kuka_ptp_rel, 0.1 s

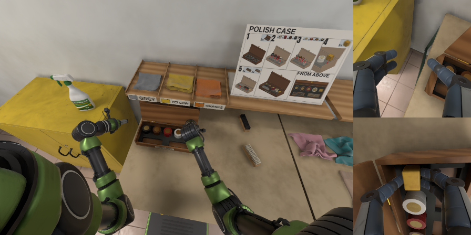R joints -31 7 97 -28 -60 -145, 558 -5 849, 19 0 -98, -98 1 -19, 26, tips 0 -22 145, 12 21 146, -12 21 146. L joints 38 -3 123 51 -92 71, 510 411 970, 63 23 -74, 34 -94 0, 56, tips 0 37 145, 12 -36 147, -12 -36 147. Torso joints 634. Base. Camera 105 12 1631, 59 9 -80, 14 -99 0

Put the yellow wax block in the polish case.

R: PTP_REL {A1 -0.14, A2 0.05, A3 -0.15, A4 -0.12, A5 0.01, A6 0.19}
R: GRIP(10.6)
L: GRIP(55.6)
